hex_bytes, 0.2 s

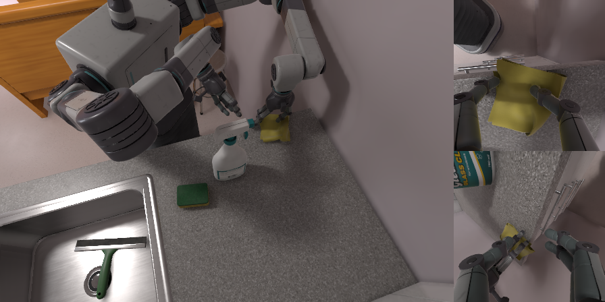R 16 626 491, 55 77 -34, -45 61 65, 50, tips 0 -35 146, 12 33 146, -12 33 146. L 175 671 486, 6 100 1, 99 -7 15, 64, tips 0 9 145, 12 -55 146, -12 -88 140. Camera 1602, -1 88 47, 100 1 0

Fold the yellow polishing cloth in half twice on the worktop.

72085488C8A87D971A9A1800800800800800800800800800800800800800800800806800800800800800800800800800
